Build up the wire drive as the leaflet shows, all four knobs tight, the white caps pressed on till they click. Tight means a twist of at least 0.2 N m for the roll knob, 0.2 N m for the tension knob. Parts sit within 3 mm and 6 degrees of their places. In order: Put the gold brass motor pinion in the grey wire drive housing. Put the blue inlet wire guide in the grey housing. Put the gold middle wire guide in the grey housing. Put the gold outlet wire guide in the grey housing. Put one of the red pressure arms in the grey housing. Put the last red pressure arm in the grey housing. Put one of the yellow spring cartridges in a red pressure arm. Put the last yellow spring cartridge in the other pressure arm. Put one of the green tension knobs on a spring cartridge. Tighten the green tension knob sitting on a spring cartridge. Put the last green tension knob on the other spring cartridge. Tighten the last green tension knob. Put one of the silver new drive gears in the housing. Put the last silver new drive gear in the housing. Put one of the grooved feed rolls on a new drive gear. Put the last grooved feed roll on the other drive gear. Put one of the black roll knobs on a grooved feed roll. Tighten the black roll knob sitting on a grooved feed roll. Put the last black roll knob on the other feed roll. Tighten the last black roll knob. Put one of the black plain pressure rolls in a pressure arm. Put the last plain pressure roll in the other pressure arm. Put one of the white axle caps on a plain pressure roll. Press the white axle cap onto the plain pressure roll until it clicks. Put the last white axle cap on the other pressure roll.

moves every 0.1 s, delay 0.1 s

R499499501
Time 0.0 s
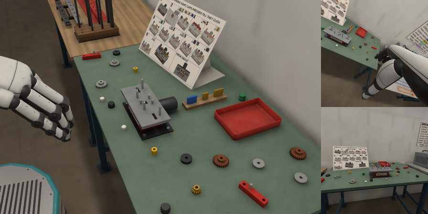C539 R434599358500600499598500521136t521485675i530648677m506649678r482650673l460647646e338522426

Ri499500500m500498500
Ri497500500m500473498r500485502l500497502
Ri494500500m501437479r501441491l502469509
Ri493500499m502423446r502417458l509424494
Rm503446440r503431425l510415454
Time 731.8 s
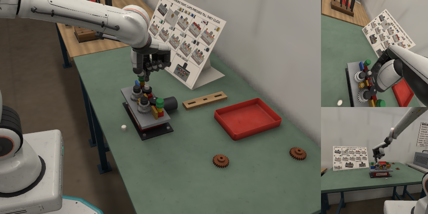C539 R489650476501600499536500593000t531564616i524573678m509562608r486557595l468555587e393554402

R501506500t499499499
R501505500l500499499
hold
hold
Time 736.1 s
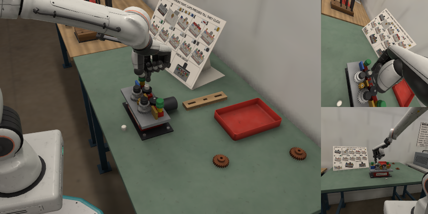C539 R490650477501600499536500593000t530563614i523578680m509562606r486557594l468555584e394554402

R498493500i501493498
Ri500498499
hold
hold
hold
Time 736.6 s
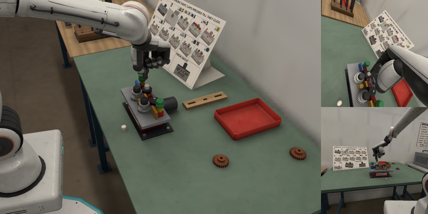C539 R489648477501600499536500593000t530562614i525565676m509562606r486557594l468555584e392554402

hold
Rt500502508i498514504
Rt497489541i497533507
Rt494456561i495560505l501500500
Rt492429549i498569497
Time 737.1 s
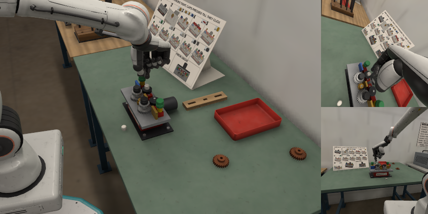C539 R489648477501600499536500593000t528559642i522587681m509562606r486557594l468555584e392554402

Rt495439520i500548494l501501500
Rt498465499i501524494
Rt500486497
Ri500503499l501500500
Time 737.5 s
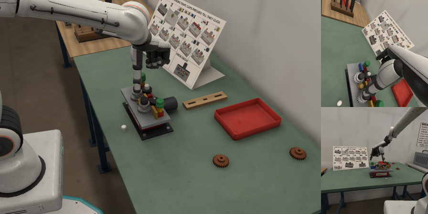C539 R489648477501600499536500593094t522489676i521646677m509562606r486557594l469556584e392554402

hold
hold
Rt499502501i500499500
Rt499512502i500493502
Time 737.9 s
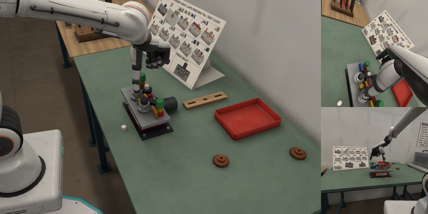C539 R489648477501600499536500593099t522484675i521648676m509562606r486557594l470555584e392554402

Rt500518501i500489501
Rt500514501i500491500
Rt500510500i500492499
Rt500510500i500491499
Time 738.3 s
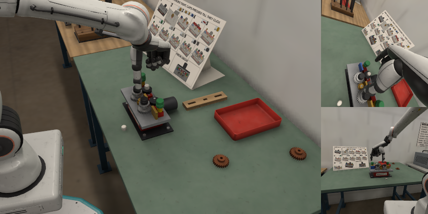C539 R489648477501600499536500593075t521501677i521633678m509562606r486557594l470555584e392554402

Rt500511500i500490500
Rt500510500i500489500
Rt500510500i500488500
Rt500509500i500489500
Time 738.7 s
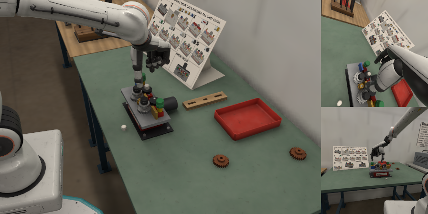C539 R489648477501600499536500593055t521514677i521620678m509562606r486557594l470555584e392554402

Rt500509500i500488500
Rt500509500i500488500
Rt500509500i500488500
Rt500510500i500487500
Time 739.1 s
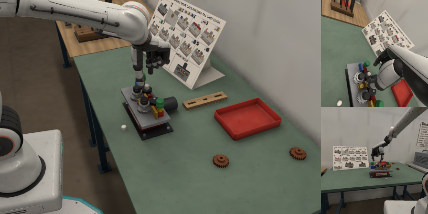C539 R489648477501600499536500593036t521526677i521605678m509562606r486557594l470555584e392554402

Rt500510500i500489500
Rt500511500i500494500
Rt500504499i500495499m500500499
Rt501513497i502484496m500500496r500501497l501500498
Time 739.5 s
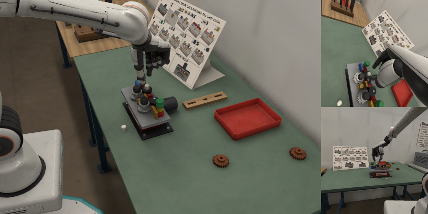C539 R489648477501600499536500593018t521538677i522593678m509562606r486557594l470555584e392554402

Rt500500499i500499500m499500500r500501500l501500500
Rt500508498i500494498m500500499r500500498l500500499
Rt499497502i498508502m500500502r500500501l500500501
Rt500501500i500499500
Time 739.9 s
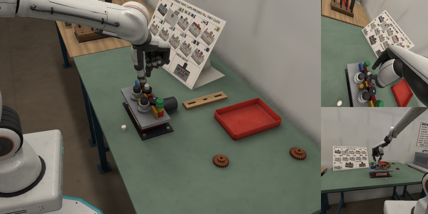C539 R489648477501600499536500593007t522545675i522585676m509562604r486557593l470555583e392554402

R500500500t501506499i501494499m500500496r500501497l501501497
Rt500498501i499503501m500500501r500500501l501500501
R500501499
hold
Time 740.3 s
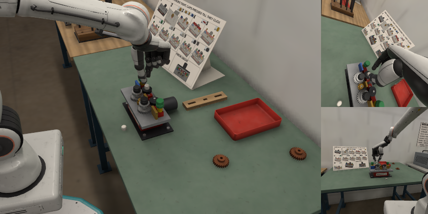C539 R489648477501600499536500593008t522545676i522587678m509561604r486557593l470556583e393554402

R500501498t500498500
R500501499
R499502499
R499502499
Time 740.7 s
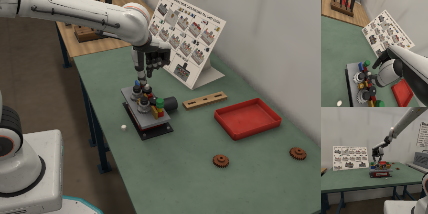C539 R490649477501600499536500593013t521542677i521591678m509562606r486557594l470555585e393554402

hold
R500502499
R500503499
hold
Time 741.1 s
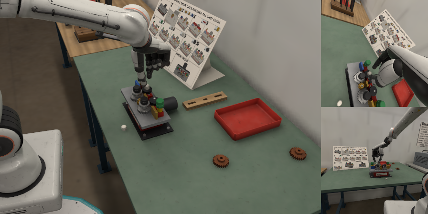C539 R489650477501600499536500593013t521541677i521591678m509562606r486557594l470555585e393554402

hold
R499500499
R499506499
R499512499
R499513499
